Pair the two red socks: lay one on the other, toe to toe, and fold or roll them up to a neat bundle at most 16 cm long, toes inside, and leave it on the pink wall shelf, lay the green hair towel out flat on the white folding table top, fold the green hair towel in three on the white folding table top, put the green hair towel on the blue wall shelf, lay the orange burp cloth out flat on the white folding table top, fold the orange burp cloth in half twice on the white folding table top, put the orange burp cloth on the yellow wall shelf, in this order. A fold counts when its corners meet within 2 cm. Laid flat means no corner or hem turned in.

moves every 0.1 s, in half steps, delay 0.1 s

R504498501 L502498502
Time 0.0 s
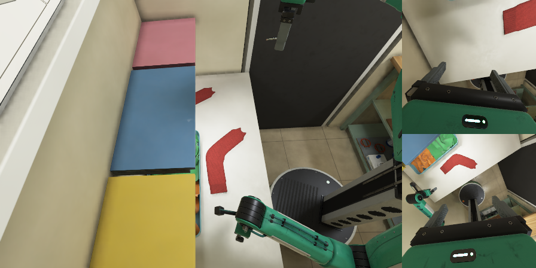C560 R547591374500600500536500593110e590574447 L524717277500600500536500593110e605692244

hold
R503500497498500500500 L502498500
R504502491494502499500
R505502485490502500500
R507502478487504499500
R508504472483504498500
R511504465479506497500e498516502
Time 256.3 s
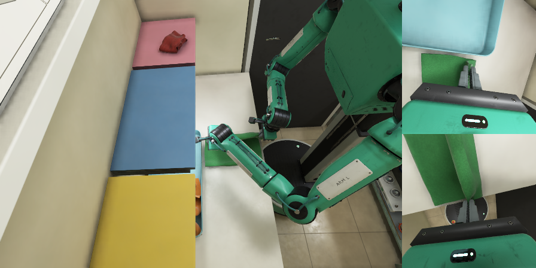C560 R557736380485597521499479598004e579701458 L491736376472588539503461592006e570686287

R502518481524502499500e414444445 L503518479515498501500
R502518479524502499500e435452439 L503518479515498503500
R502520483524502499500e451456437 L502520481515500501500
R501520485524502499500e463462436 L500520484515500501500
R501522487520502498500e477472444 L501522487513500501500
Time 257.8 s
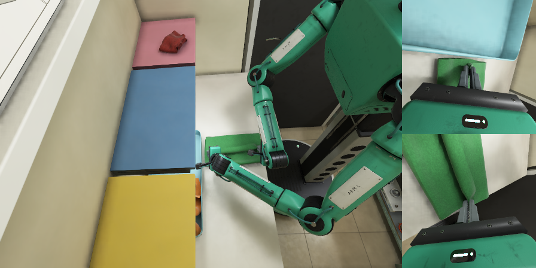C560 R556750371488577563503437578004e556681425 L491750366471574561503437578006e582691280

hold
hold
R501498504
hold
hold
R502498502
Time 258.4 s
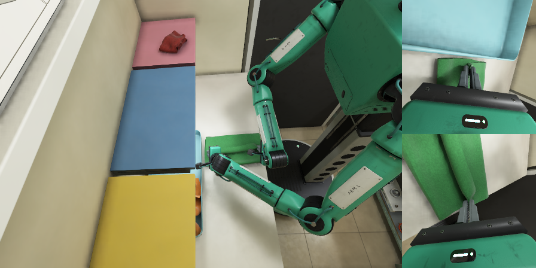C560 R556750371488577563503437578004e555681425 L491750366471574561503437578006e582691280

hold
R502494502 L502494502
R502486500498500500500e487488499 L502486500
R502482498496500501500 L502480498
R501486496496500501500e483480498 L501484496
R501492494496500501500 L501490494
R500496492496500501500e486482491 L500496492
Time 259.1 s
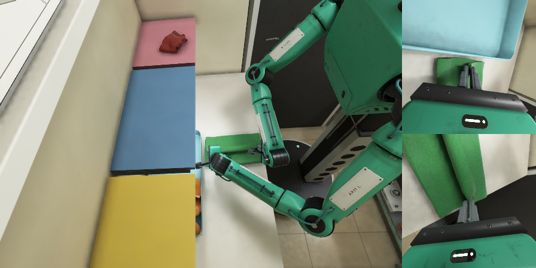C560 R556748370488578561503439579004e553679425 L491748365471574561503437578006e582690279

R502500491496500499500e486482491 L500500490e496494493
R500500492496500499500 L500502490
R500502492496502501500e494488493 L500502492
R503506495 L501504496
R502506498498500500500 L503504497
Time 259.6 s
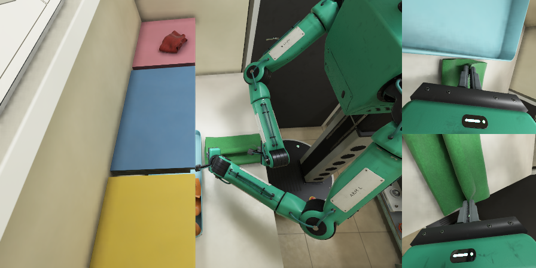C560 R556748368488581558503442581004e551675423 L491748362471574561503437578006e582689277

R502506498 L504506499
R502506500 L502506500
hold
hold
hold
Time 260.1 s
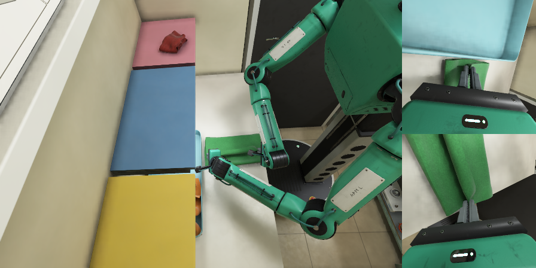C560 R556750367488581557503442582004e551675423 L491750362471574561503437578006e582689277

R501502494 L503500493502500500500
R501506487502500500500 L503504487
R503508485 L503506485
R502506491502500502500 L502502491502500502500
R502502498
